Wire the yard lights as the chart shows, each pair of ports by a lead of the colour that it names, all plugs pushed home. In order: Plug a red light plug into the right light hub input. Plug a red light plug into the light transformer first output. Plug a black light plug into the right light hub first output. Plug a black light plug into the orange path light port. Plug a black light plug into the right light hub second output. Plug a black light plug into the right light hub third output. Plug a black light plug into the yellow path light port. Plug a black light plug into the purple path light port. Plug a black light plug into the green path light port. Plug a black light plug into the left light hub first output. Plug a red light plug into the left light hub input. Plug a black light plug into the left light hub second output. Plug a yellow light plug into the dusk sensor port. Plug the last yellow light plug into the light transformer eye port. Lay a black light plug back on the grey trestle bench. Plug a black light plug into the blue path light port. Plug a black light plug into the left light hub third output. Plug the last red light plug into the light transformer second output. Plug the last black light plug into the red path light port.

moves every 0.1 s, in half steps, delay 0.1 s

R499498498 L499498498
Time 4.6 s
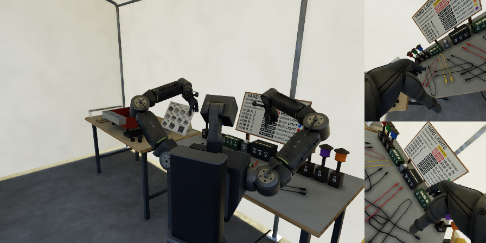C516 R620599575500600500548499588081t513490603i518589604m503589605r489590602l476588586e637574486 L518590610500600500452500412081t513510603i518411604m503410605r489410602l476412586e447567546

Rm500499500
Ri498500500m500484499r500491501l500498501
Ri496500500m500463488r500464495l502480506
R501500496i496500500m501453468r502447473l505455497 L501498496
Ri497500500m502465463r502457456l506449473
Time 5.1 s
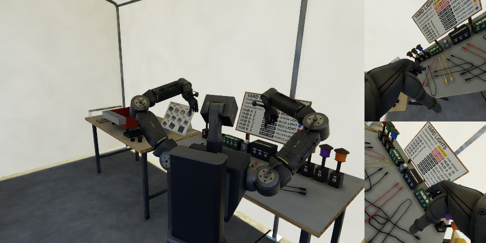C516 R620599575500600500548500588078t513490603i516589604m503571603r489576603l477582589e637574486 L518590610500600500452500412081t513510603i518411604m503410605r489410602l476412586e447567546

Rm501485474l503468461
Rm501496489l502490471
Rm500499495l500500486
Rm500500496r500501496l501501495
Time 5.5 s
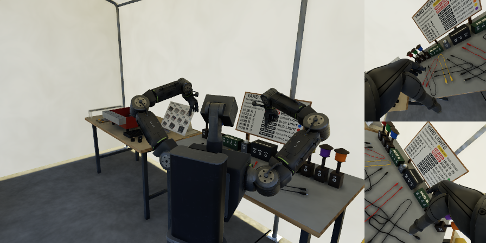C516 R620599575500600500548500588061t513489603i513589604m505537567r491533560l482532555e637575486 L518590610500600500452500412081t513510603i518411604m503410605r489410602l476412586e447567546

R499496498 L499496498
R499488498e499490503 L499490498e503490501
R499478498e501480502 L499478498e501478502
R501466497r500500499e501468502 L501466496e501466502
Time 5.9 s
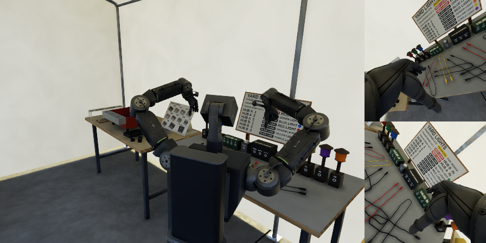C516 R620598575500600500548500588061t513489603i513589604m505537563r491534556l482533550e637574486 L518589610500600500452500412081t513510603i518411604m503410605r489410602l476412586e447567546

R501456496e501458502 L501456496e501456502
R501446496e499450503 L501446496e503448501
R499436496e497444503 L499436498e506442500
R499436498e497444503 L499436498e506444500
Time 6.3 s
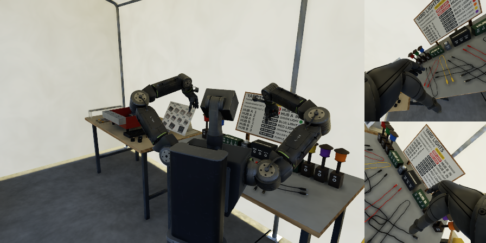C516 R620591575500600500548500588061t513489603i513589604m505537563r491534556l482533550e637567486 L518582610500600500452500412081t513510603i518411604m503410605r489410602l476412586e447560546

R499440498e497448503 L499440498e504446501
R501446497e499450503 L501446496e503448501
R501448496e501450502 L501446496e503448501
R501448496e501450502 L501446496e503448501
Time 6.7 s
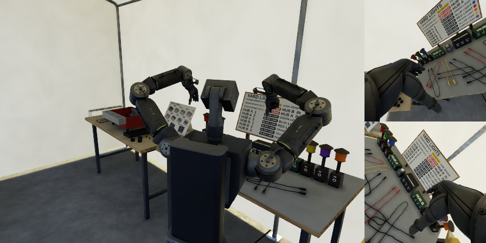C516 R620581575500600500548500588061t513489603i513589604m505537563r491534556l482533550e636558486 L518572610500600500452500412081t513510603i518411604m503410605r489410602l476412586e448550546

R499448496e501450502 L499448498e501450502
R499448498e499450503 L499448498e503448501
R499450498e499450503 L499450498e503450501
R499450498e501452502 L499450496e503450501
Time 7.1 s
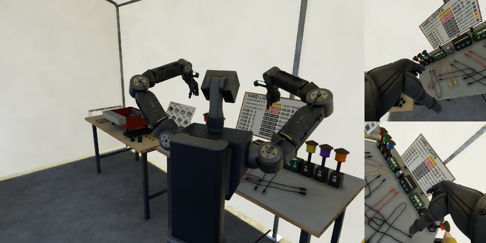C516 R620572575500600500548500588061t513489603i513589604m505537563r491534556l482533550e637549486 L518563610500600500452500412081t513510603i518411604m503410605r489410602l476412586e448541546

R501448496e501450502 L501448496e501450502
R501446496e501448502 L501446496e503448503
R501448496e501448502 L501448496e501448504
R499446498e499448503 L499446498e503446501
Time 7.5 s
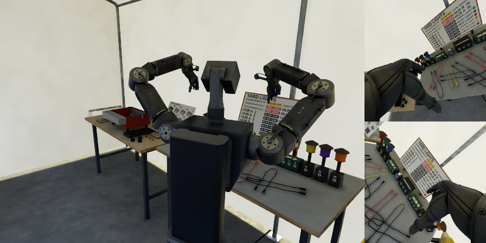C516 R620563575500600500548500588061t513489603i513589604m505537563r491534556l482533550e637540486 L518554610500600500452500412081t513510603i518411604m503410605r489410602l476412586e448532546

R499448498e499448503 L499446498e503448501
R499448498e499450503 L499448498e503448501
R501448496e501452502 L501448496e503450501
R501450496e501452502 L501450496e503450501
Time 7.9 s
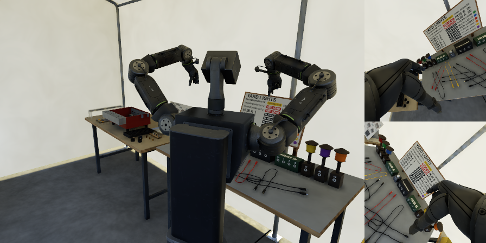C516 R620554575500600500548500588061t513489603i513589604m505537563r491534556l482533550e636530486 L518545610500600500452500412081t513510603i518411604m503410605r489410602l476412586e448523546

R501450496e501452502 L501448496e503450501
R499450496e501452502 L499450496e501450502
R499452496e501452502 L499452496e501450502
R499458498e503454501 L499458498e499452503
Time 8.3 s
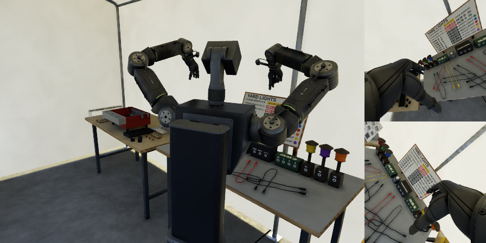C516 R620545575500600500548500588061t513489603i513589604m505537563r491534556l482533550e637522486 L518536610500600500452500412081t513510603i518411604m503410605r489410602l476412586e448514546

R501470497e503462501 L501468497e499460504
R501480497e503476501 L501480497e499476504
Le501490502
hold
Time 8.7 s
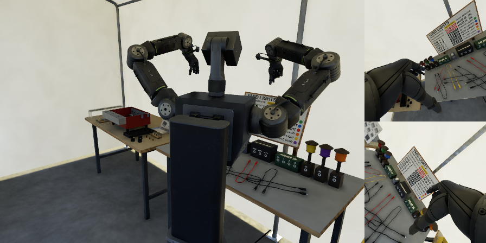C516 R620539575500600500548499588061t513489603i513589604m505537563r491534556l482533550e637515486 L518530610500600500452500412081t513510603i518411604m503410605r489410602l476412586e447507546

hold
hold
R499498496 B504503500
B510509500
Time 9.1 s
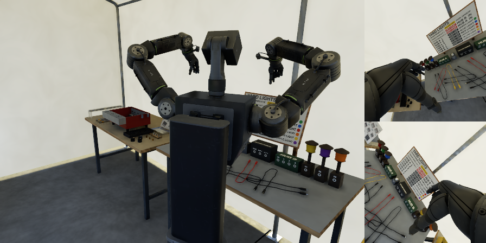C516 R620539575500600501548499588061t513489603i513589604m505537563r491534556l482533550e637515487 L518530610500600500452500412081t513510603i518411604m503410605r489410602l476412586e447507547

B517516500
B524522500
B531528500
B537533500
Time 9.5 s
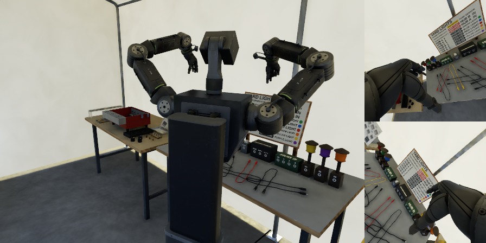C516 R617539588500600501548499588061t513489603i513589604m505537563r491534556l482533550e634515500 L515530622500600501452500412081t513510603i518411604m503410605r489410602l476412586e445507560

B542537500
B546541500
B549544500
B551546500
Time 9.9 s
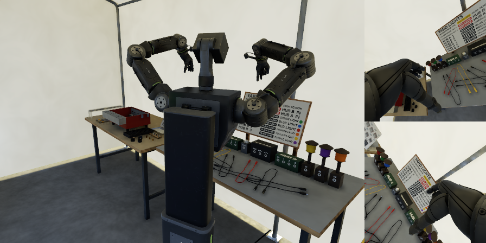C516 R612539610500600500548500588061t513489603i513589604m505537563r491534556l482533550e630515518 L510530644500600500452500412081t513510603i518411604m503410605r489410602l476412586e440507578

B552546500
B552547500
B551546500
B549544500
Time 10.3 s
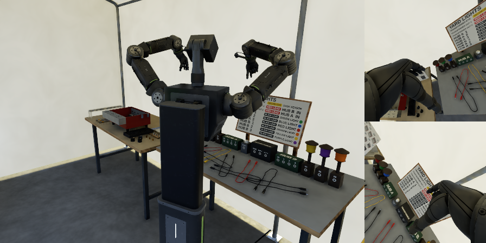C516 R605539639500600500548500588061t513489603i513589604m505537563r491534556l482533550e623515547 L503530674500600500452500412081t513510603i518411604m503410605r489410602l476412586e433507607

B546541500
L501496491 B542537500
B537533500
B532528500
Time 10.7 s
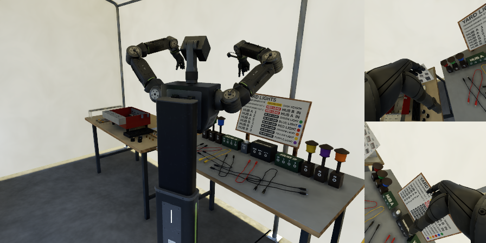C516 R599539664500600500548500588061t513489603i513589604m505537563r491534556l482533550e617515572 L497530699500600500452500412081t513510603i518411604m503410605r489410602l476412586e427507632

B525522500
B518516500
B511510500
hold
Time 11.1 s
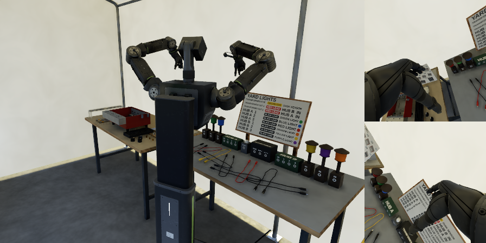C516 R596539678500600500548500588061t513489603i513589604m505537563r491534556l482533550e614515588 L494530712500600500452500412081t513510603i518411604m503410605r489410602l476412586e424507648

hold
hold
hold
hold
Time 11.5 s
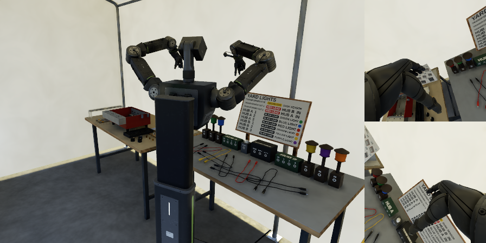C516 R596538676500600501548499588061t513489603i513589604m505537563r491534556l482533550e614515588 L494529711500600501452500412081t513510603i518411604m503410605r489410602l476412586e424507648

hold
hold
hold
hold
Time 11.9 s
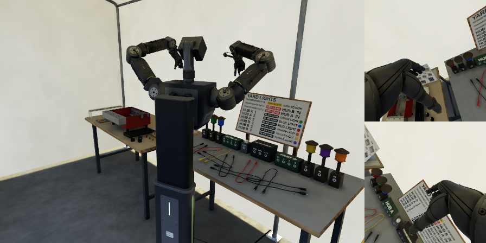C516 R596539678500600500548500588061t513489603i513589604m505537563r491534556l482533550e613515588 L494530712500600500452500412081t513510603i518411604m503410605r489410602l476412586e424507648

hold
hold
hold
R504508492501500502500
